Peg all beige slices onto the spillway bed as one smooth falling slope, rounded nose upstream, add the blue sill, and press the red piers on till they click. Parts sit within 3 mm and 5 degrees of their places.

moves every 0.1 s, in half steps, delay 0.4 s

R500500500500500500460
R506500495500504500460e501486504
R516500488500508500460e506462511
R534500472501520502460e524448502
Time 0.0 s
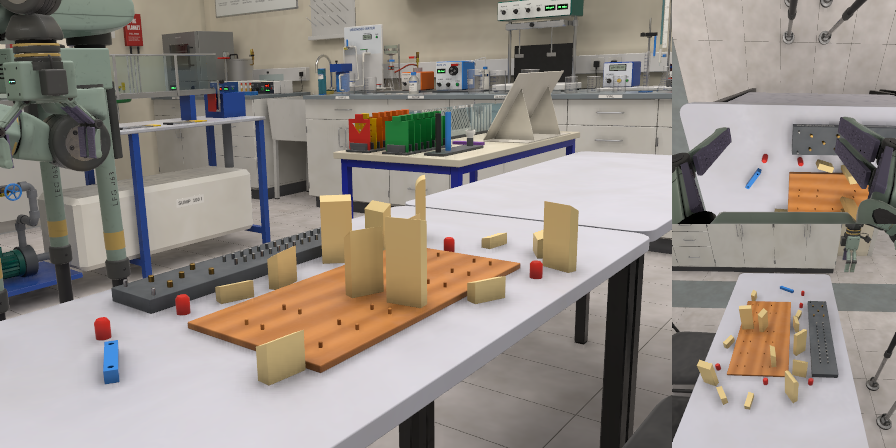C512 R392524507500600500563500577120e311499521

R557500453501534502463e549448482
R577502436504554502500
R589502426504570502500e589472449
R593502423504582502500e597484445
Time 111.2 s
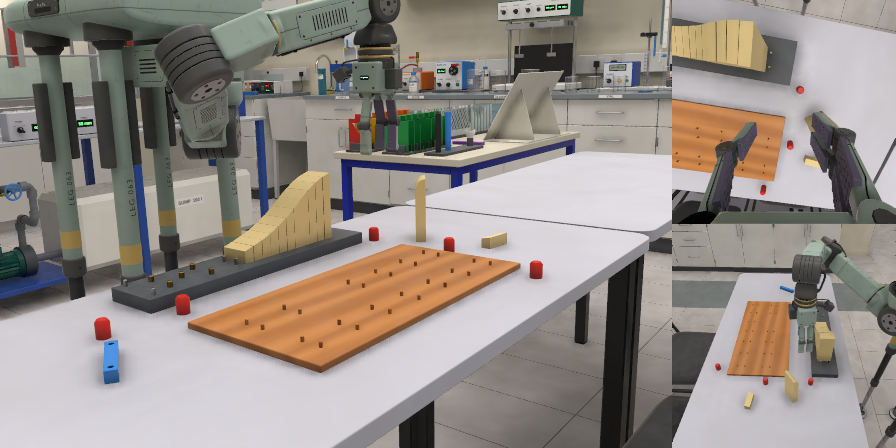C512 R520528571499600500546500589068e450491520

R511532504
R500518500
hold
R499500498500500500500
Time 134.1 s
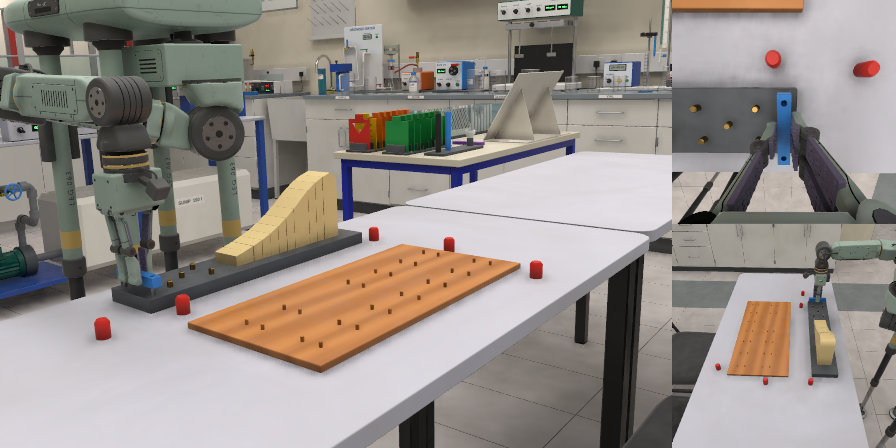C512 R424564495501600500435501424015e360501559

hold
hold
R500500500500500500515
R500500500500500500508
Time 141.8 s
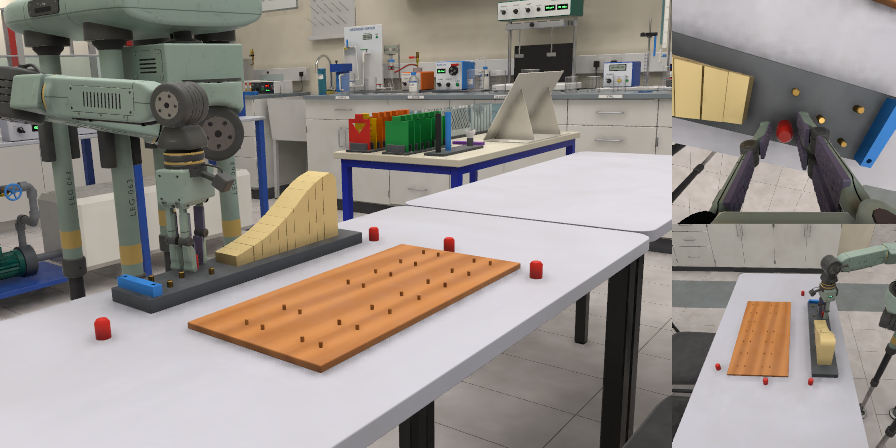C512 R439566522499600500457500409032e358500562

R500476500500500500505
R500458500
R499448496
R493450478500504500500
R487460454500510500497
R480470425500516500500
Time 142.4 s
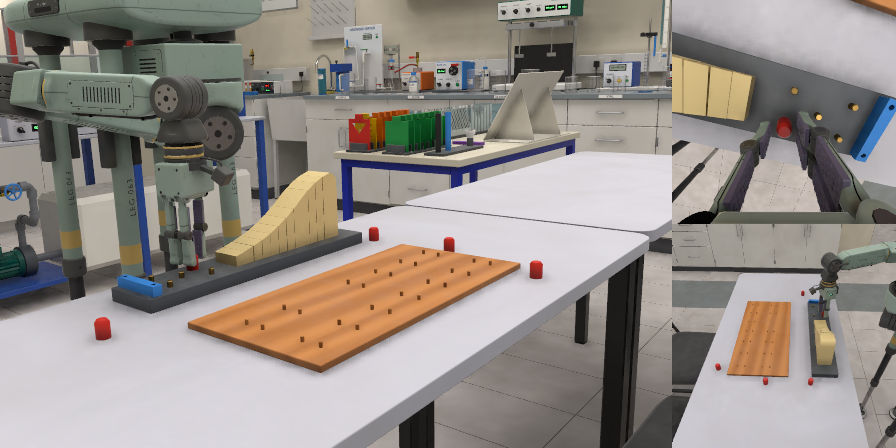C512 R438563522499600500457500409033e358499562

R474480401500522500500
R470490389500528500500
R469496385500532500500
R467502382498534501500
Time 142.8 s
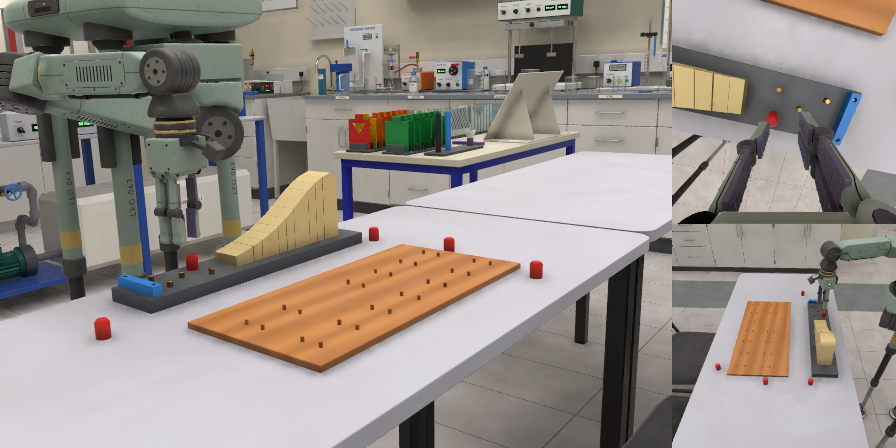C512 R437553515500600500453500412036e359495563

R468510383498534501500
R468520383497532500500
R470528389497528500500
R477538414496522501500
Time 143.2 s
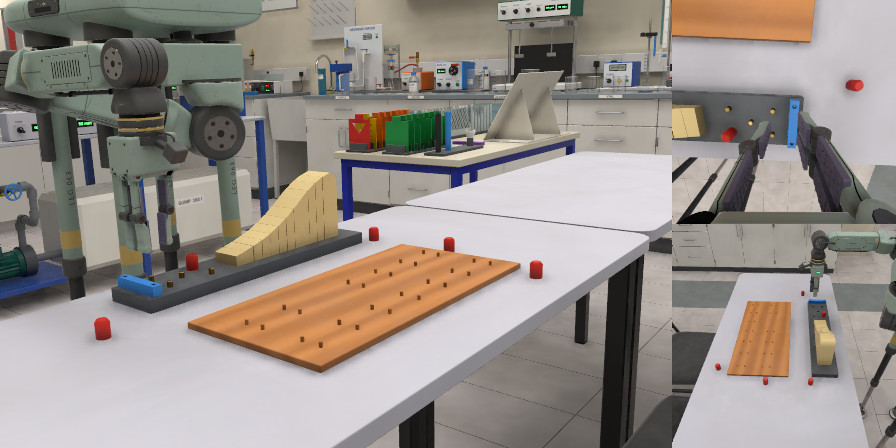C512 R430551492500600501436501423034e364495555

R484546439497516502500
R491544469
R497534487
R502518499
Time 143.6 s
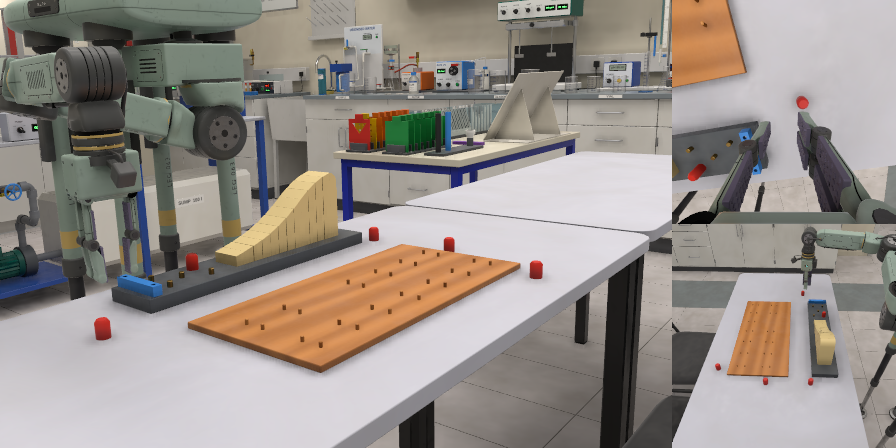C512 R424554471501600502422501437034e372498545

hold
hold
hold
hold
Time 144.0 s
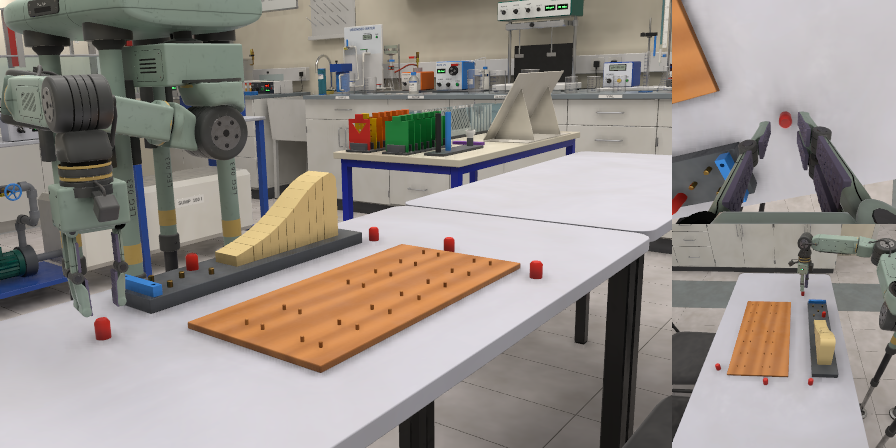C512 R421562463500600501418500443034e374502540

R499514498499502498500
R499528498
R500538500
R501536502500500500474
R500524500
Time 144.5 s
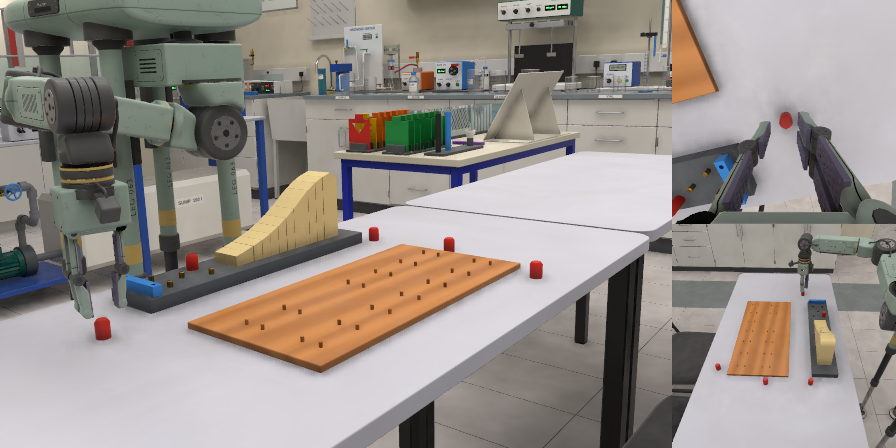C512 R422563463500600500418500442034e374502540

R500512500
hold
hold
hold
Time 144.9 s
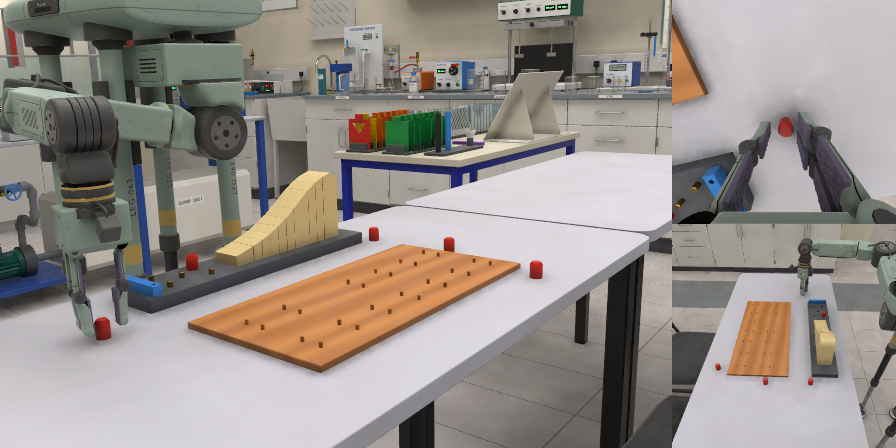C512 R421570463500600500418500443033e373506540

hold
hold
R500488500
R501474502
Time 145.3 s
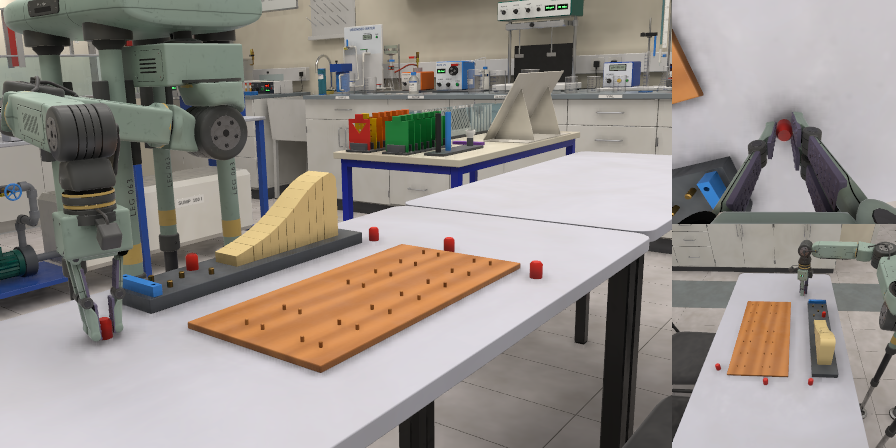C512 R421571463500600500418500443018e373506540

R505452514500494500500
R515438529500488500500
R531436560500480500500
R542448584500474500500
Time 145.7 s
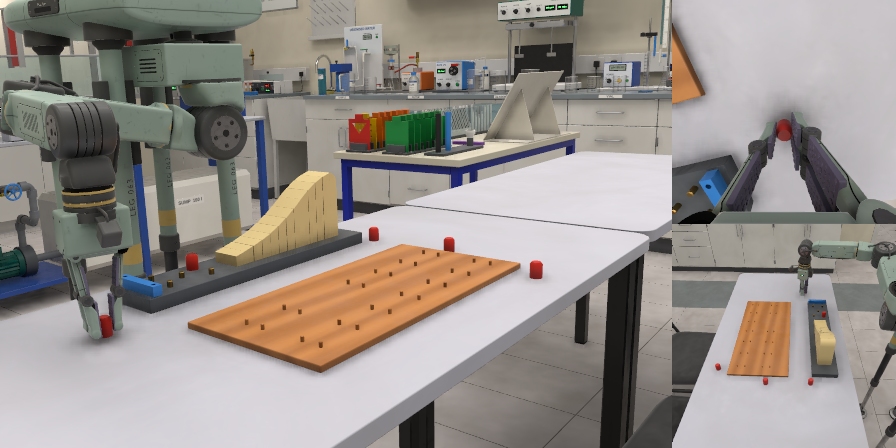C512 R421570463500600500418500443018e373506540

R550462601503470500500
R552476606503466500500
R556488611503464500500
R554496610503466500500
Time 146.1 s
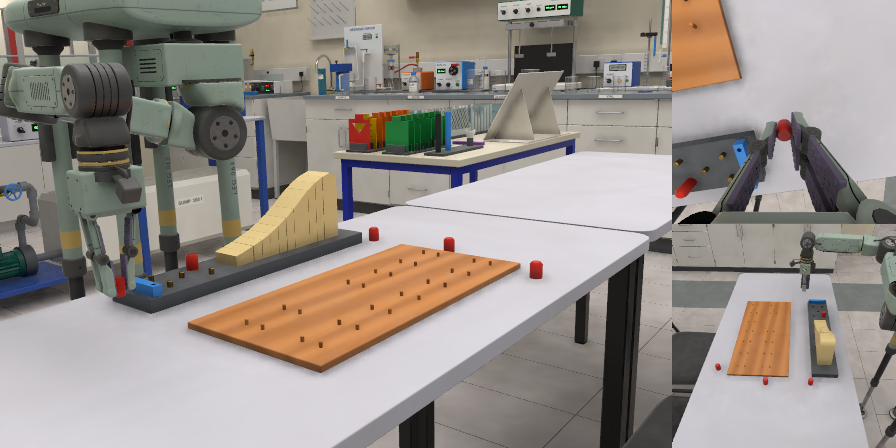C512 R426558472500600499424499435018e372500544

R553506605504470499500
R547516597503476498500
R537526575502482499500
R525534549502488499500
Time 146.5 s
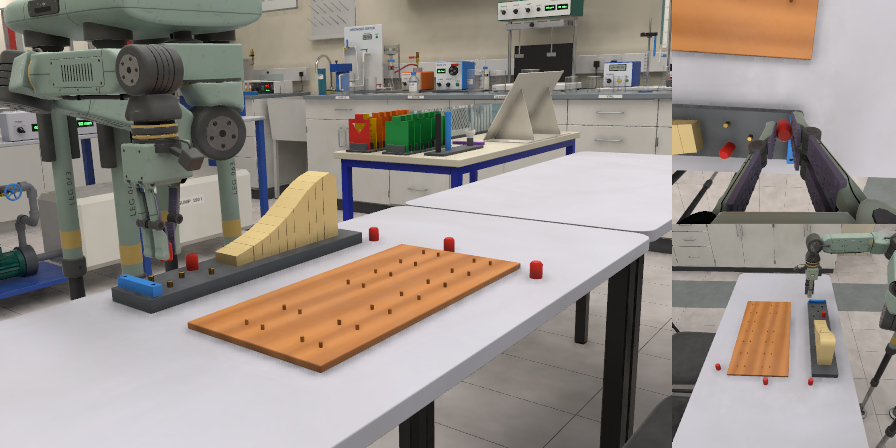C512 R438553494500600499442499418018e367495551

R514536525
R505530506
R500516500
R500506500
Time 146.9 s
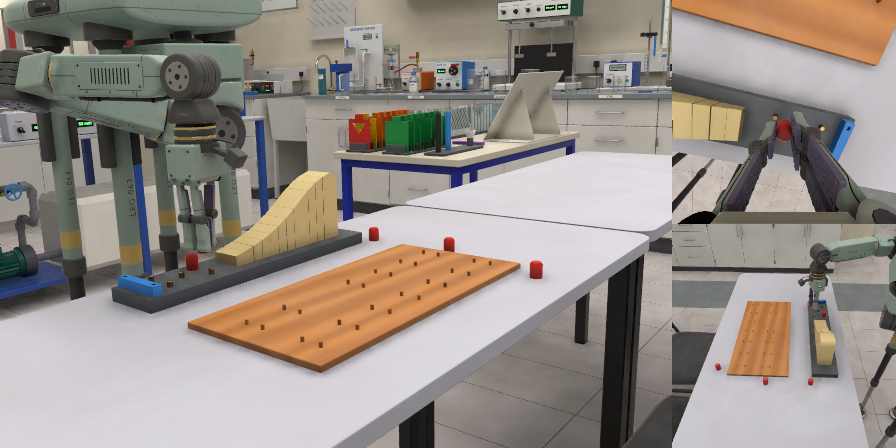C512 R446556511500600499455499411018e366494553

hold
hold
hold
R500500500
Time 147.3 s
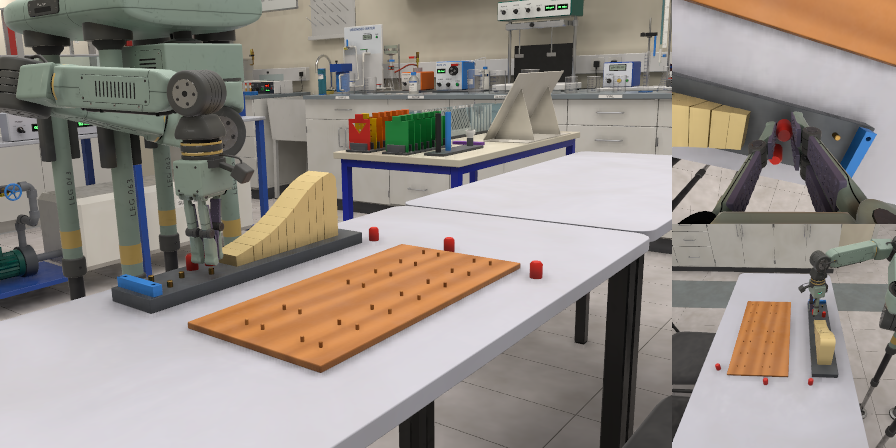C512 R448562514500600500457500410018e366497552

R500502500
R500506500500500503500
R500510500
R500512500
R500512500
R500512500
R500512500
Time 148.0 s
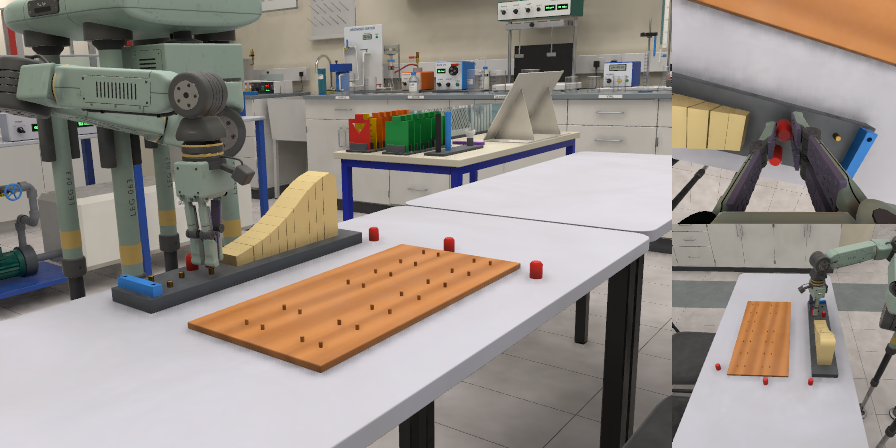C512 R448563514499600500457500410018e366497552

R500510500
hold
hold
R500502500500500500515
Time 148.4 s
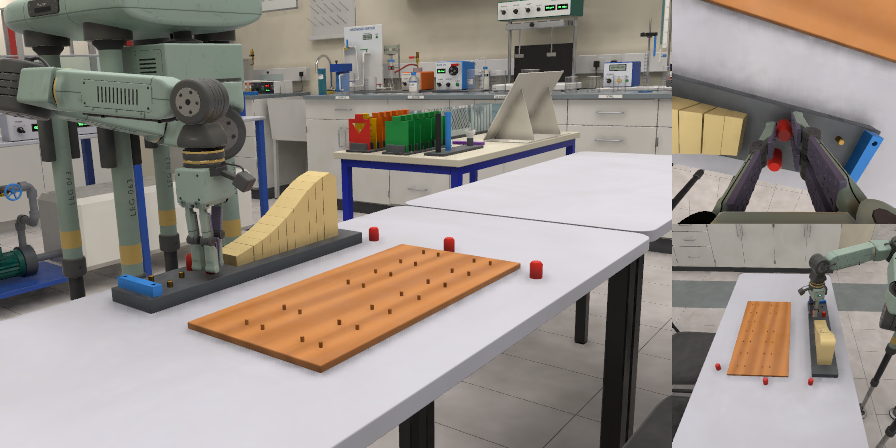C512 R448565514499600500457500410018e366498551

R500500500500500500514
R500498500
hold
hold
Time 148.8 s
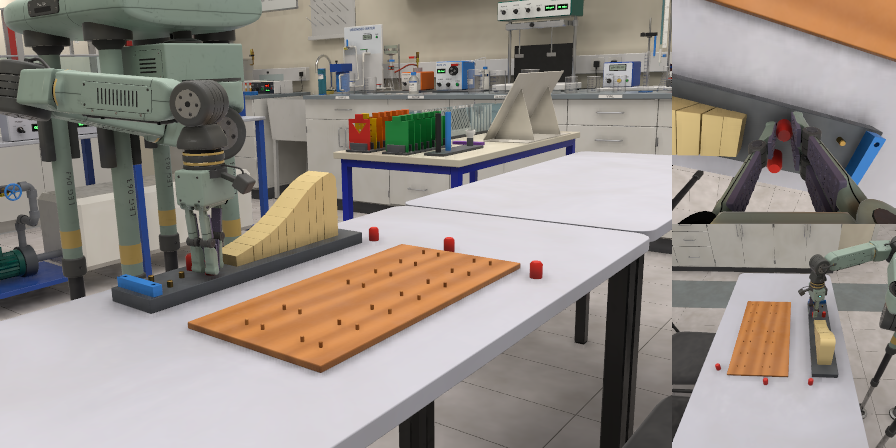C512 R448566514499600500457500410018e366498551

hold
hold
hold
R500488500
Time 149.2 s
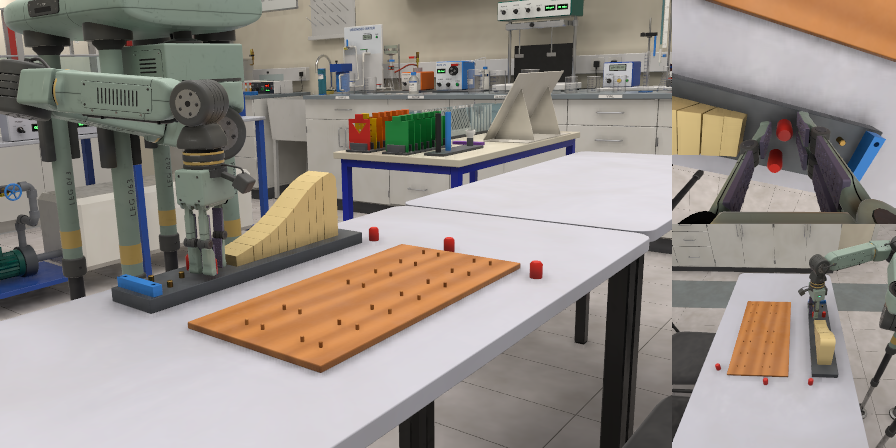C512 R448566514499600500457500410032e366498551

R500472500500500500505
R502456499
R508450497500498500500
R527452489500494500500
R555458486500488500497
R581464503501478502500
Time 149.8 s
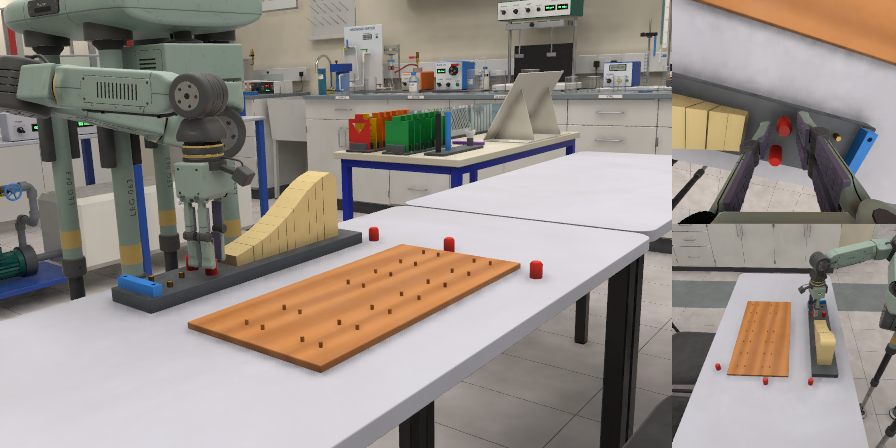C512 R448563514499600500457499410032e366497552

R605466528500470500500
R613472552500464500500e581496432
R611482568502460499500e582524426
R604490579502456499500e585520434
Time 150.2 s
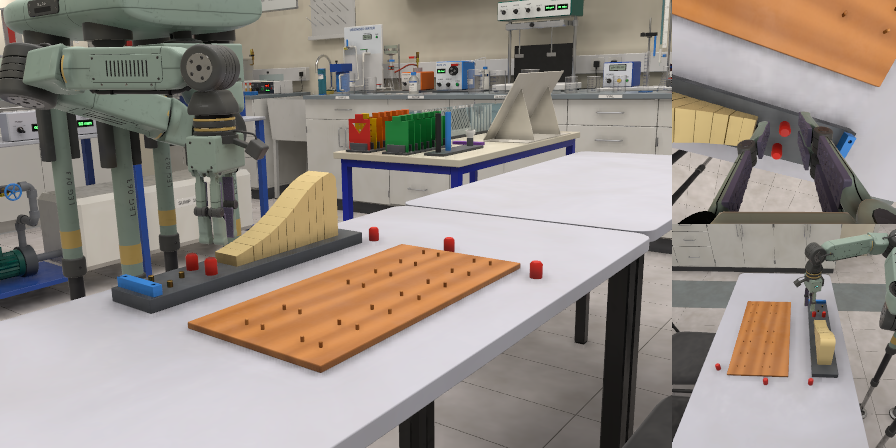C512 R453553512499600500461499408036e371492548

R596494582499454498500
R594498589499452498500
R591502594502452499500
R583508598502452499500
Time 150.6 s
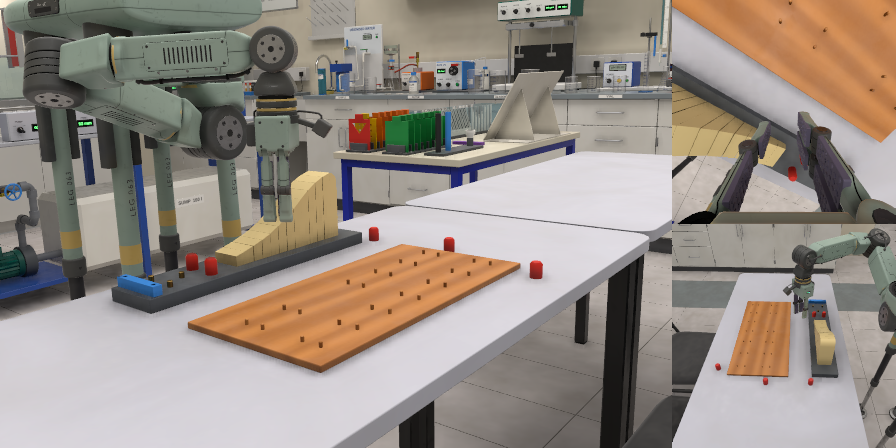C512 R479547523499600500490500401034e387492533

R579512603502452499500
R573518605502456499500
R566524608503458498500e618524482
R550534611503462498500e617544485
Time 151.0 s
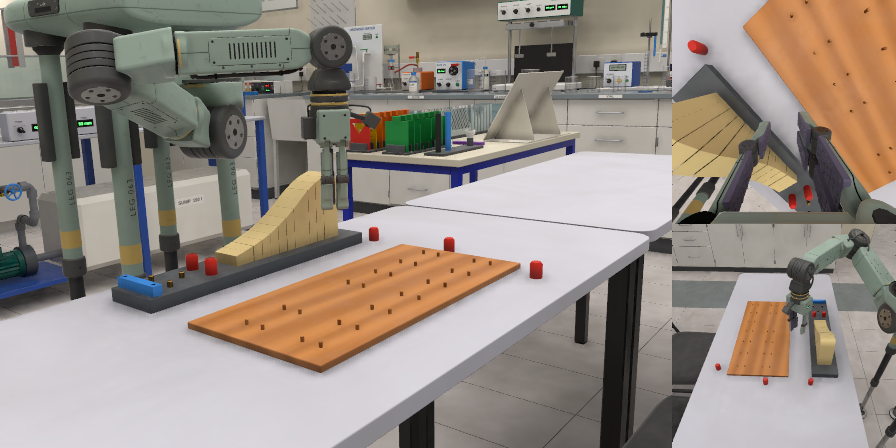C512 R496546539499600499520499402034e408490523

R536542609502468499500e608534495
R512544591500476497500e578522503
R493542569500482497500e545514503
R488536537502490499500
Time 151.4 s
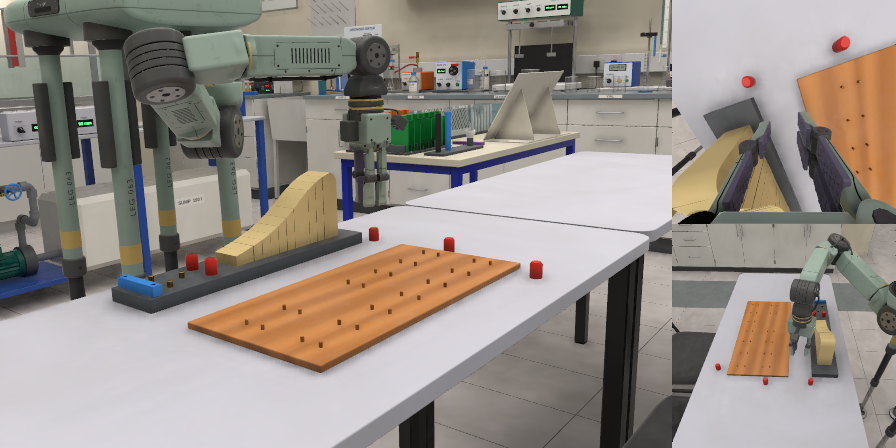C512 R514551564500600500554500416034e433491519

R494530515
R500518503
hold
hold
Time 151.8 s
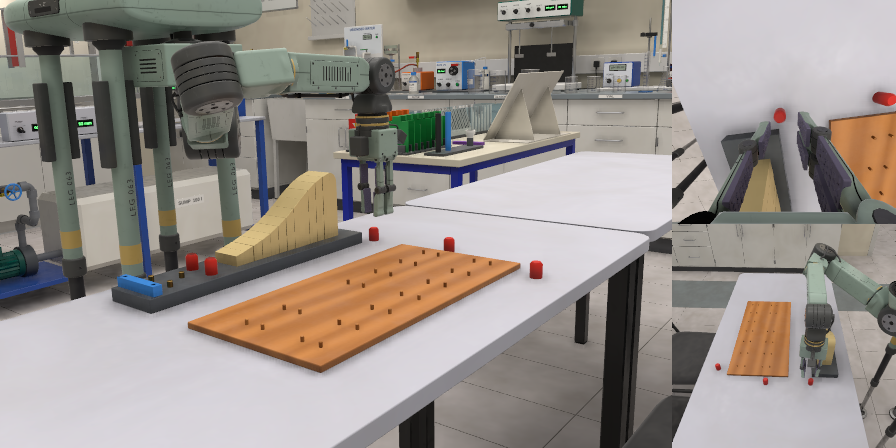C512 R516560582500600499567499426034e451496518

hold
hold
R500506500
R500512500
R500526500
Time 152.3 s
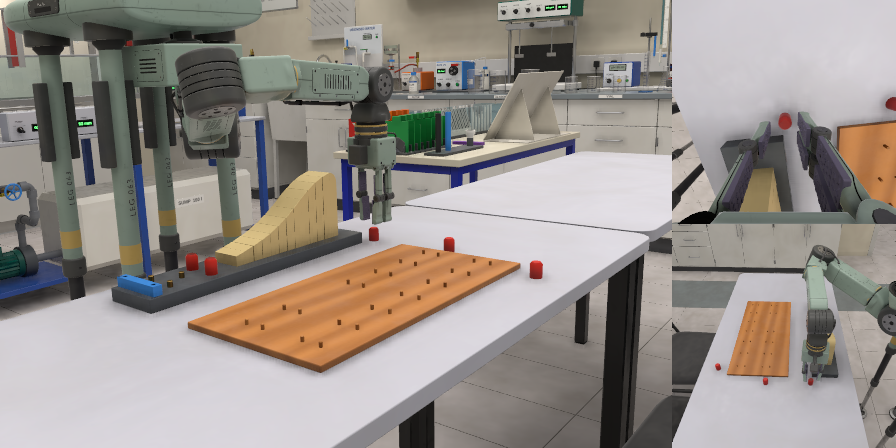C512 R516563583500600500568500427034e452497518

R500536500
R500532500
R500522500502500499474
R500512500
R500508500
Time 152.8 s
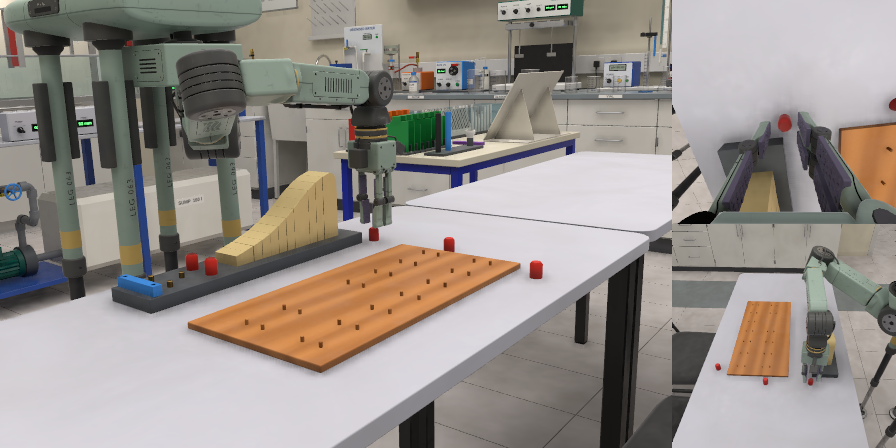C512 R516566583500600500568500426034e452499518

hold
hold
hold
hold
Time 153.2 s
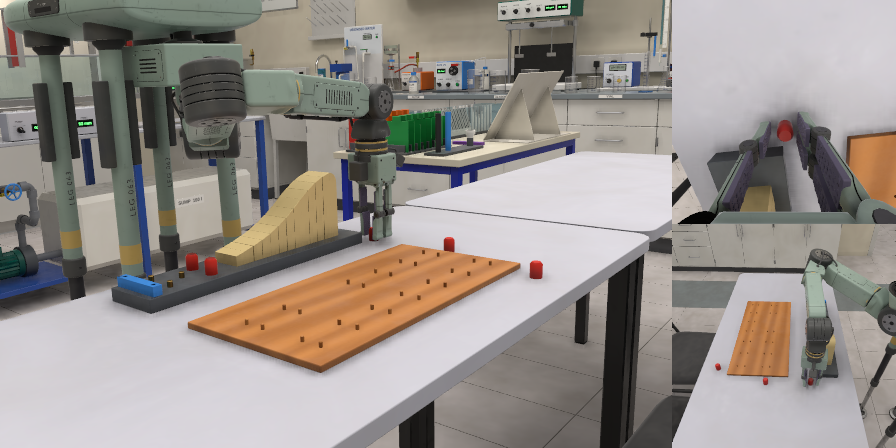C512 R516571583501600501568500427031e453501517

hold
R500488500
R500474497500502500500
R505454481500508500500
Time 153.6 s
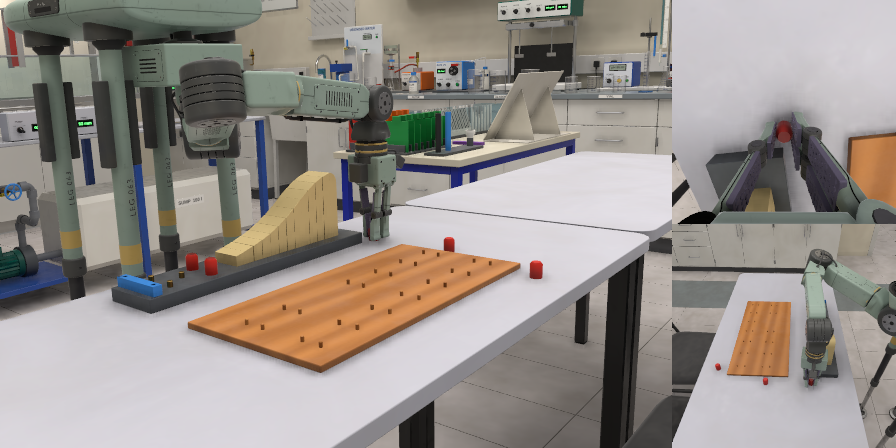C512 R516571583501600501568500426019e453501517

R509438460500514500500
R500426437501520502500
R486420420500528500500
R468428409498534501500
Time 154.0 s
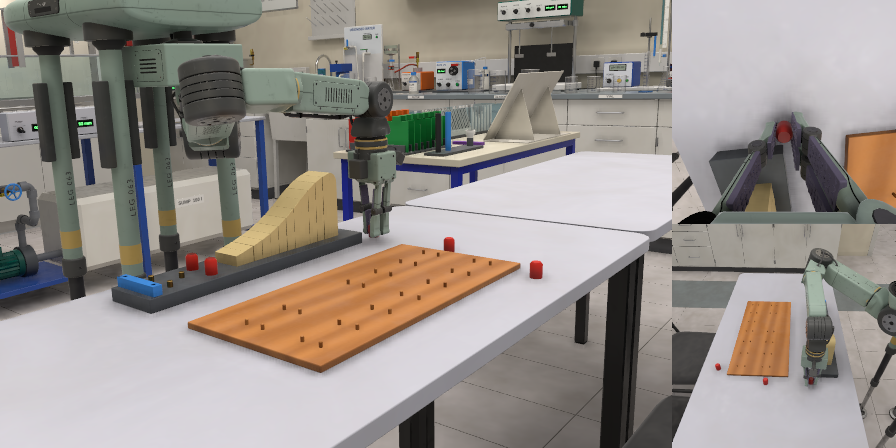C512 R516569582501600501567500426018e452500517

R452440405498538501500
R439452401500542503500
R430460403500544503500
R425472406498544501500
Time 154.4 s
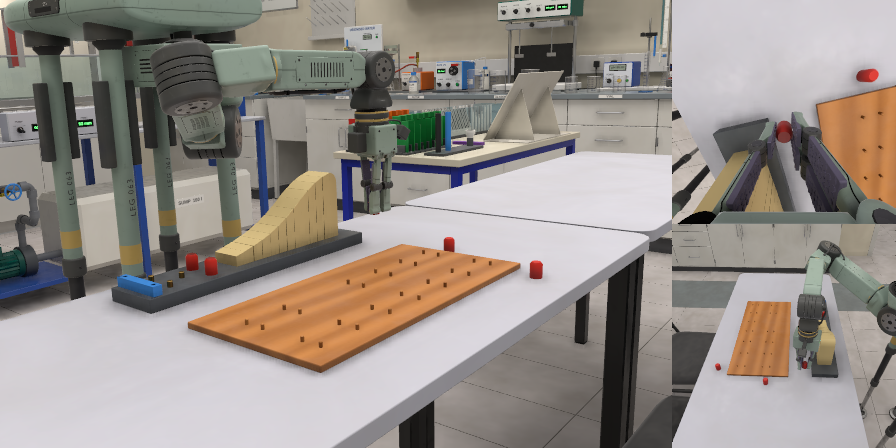C512 R516556573501600501559500419018e441495517

R418478407498546501500
R412486409500548503500
R409490411500550503500
R411498417498548501500
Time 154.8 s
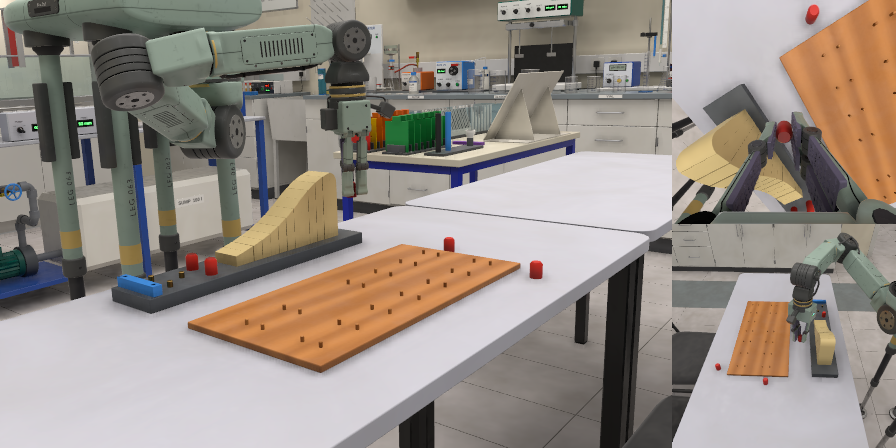C512 R503543551501600501530501404018e418492520

R405504417498548501500
R402512422500546503500
R401518430500542503500
R398528437498540501500
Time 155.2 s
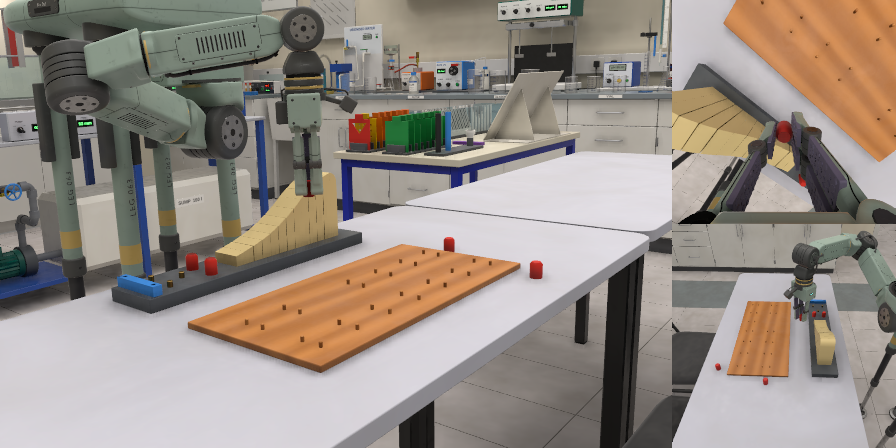C512 R485539532501600501496501400018e395494528

R394538445498538501500
R399550464498534501500
R408562482498528501500
R431564503498520501500
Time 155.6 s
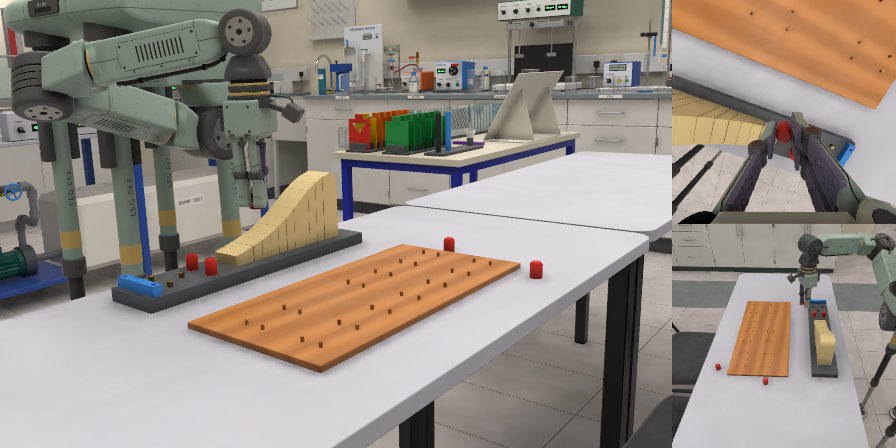C512 R464541516500600500463501407018e378497538

R454558515501514502500
R478544514501508502500
R494532505
R501518502
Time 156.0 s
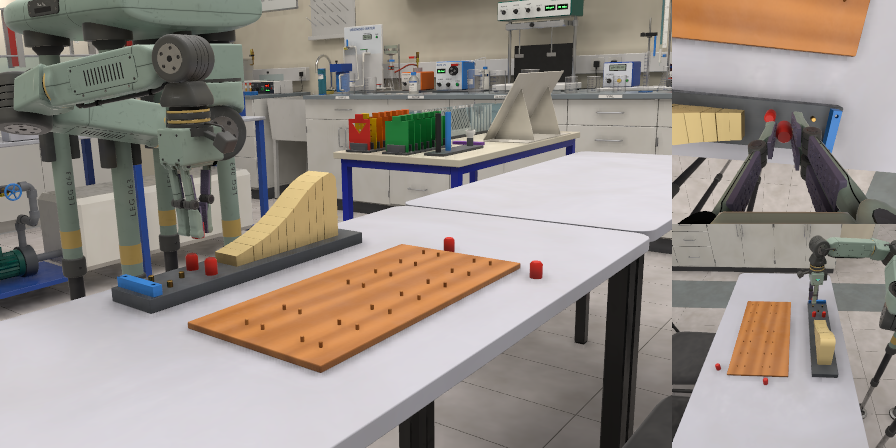C512 R443551508500600500441500419018e364505551

hold
hold
hold
hold
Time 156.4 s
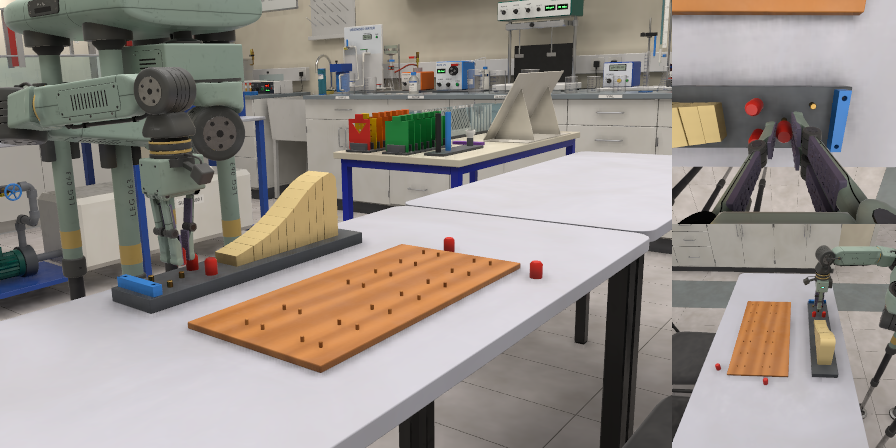C512 R437561510500600500435500424018e359510556

R499500498
R500504497499500498500
R500508497
R502510499
R502512499
R500512500
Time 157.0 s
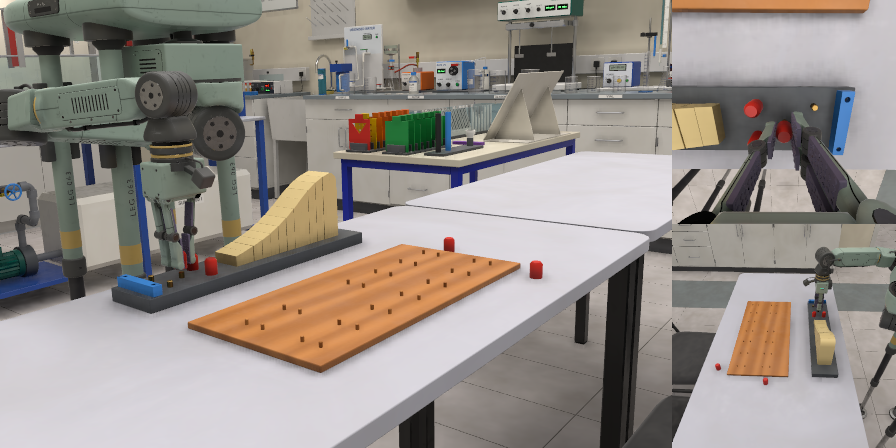C512 R437562510500600500436500424018e360510556

R500512500
R500512500
R500510500
hold
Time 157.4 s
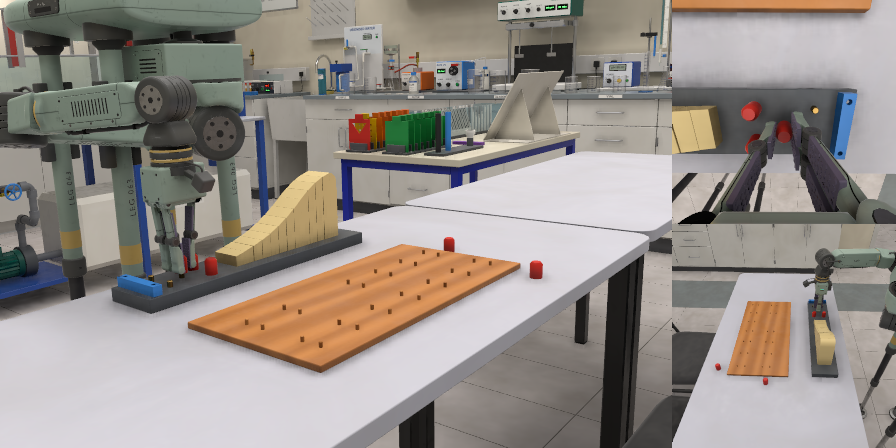C512 R437564510500600500435500424018e359511556

hold
R500502500500500500515
R500498500500500500514
hold
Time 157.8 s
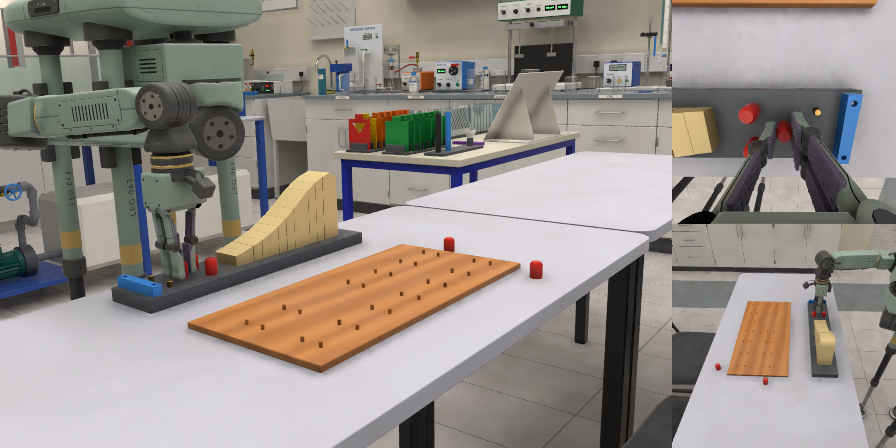C512 R437566510501600500436500424018e359512556

hold
hold
hold
hold
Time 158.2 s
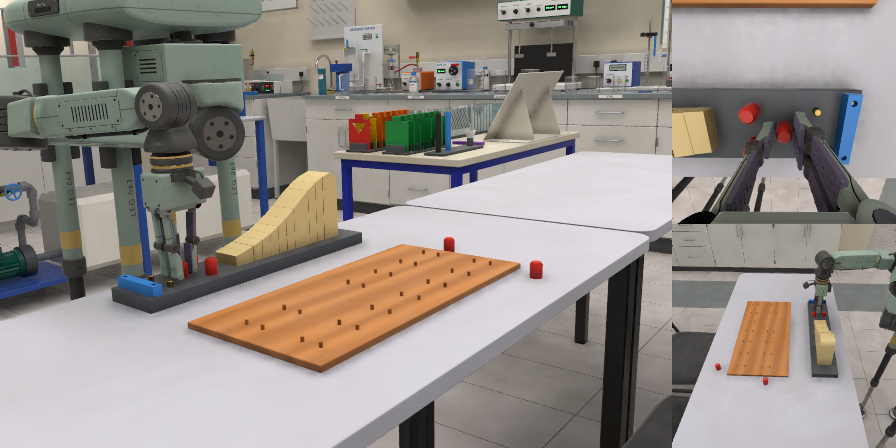C512 R437566510501600500435500424028e359512556

hold
R500486500e502498499
R500472500500500500505e502494499
R503452500
R510440500
R538442501500502500497
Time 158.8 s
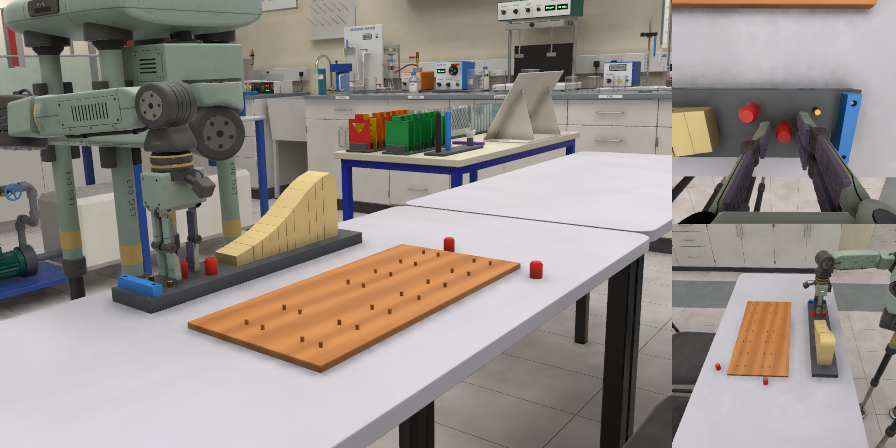C512 R437566510501600500435500424032e359512556

R570452502
R601464503501504502500
R620470506500506500500
R628480505500506500500
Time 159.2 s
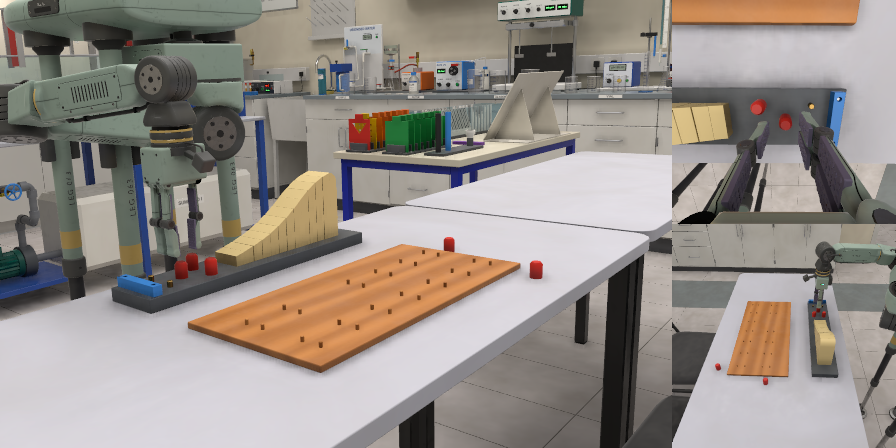C512 R438555510501600499435500424037e360508556

R632484504500506500500
R632490504500506500500
R630492505499508498500
R633494506500508497500
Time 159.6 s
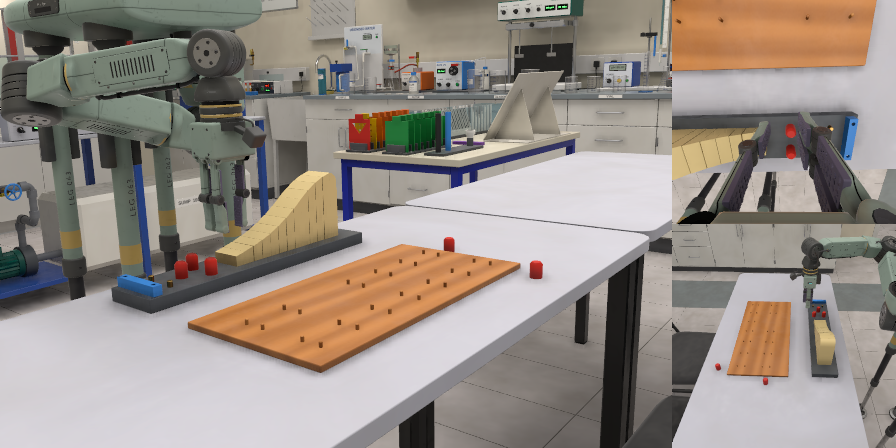C512 R460547510500600500433500426034e373500542

R630498505500508497500
R632500504499508498500
R634502503499508498500
R631506503499508498500
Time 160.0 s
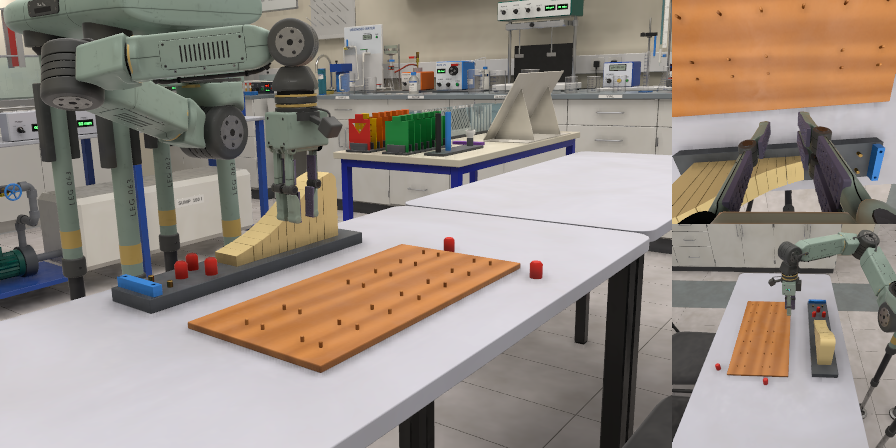C512 R488545511499600500429499429034e396493527

R632508504499508498500
R632510504499508498500
R632514504498508497500
R628518502498506497500
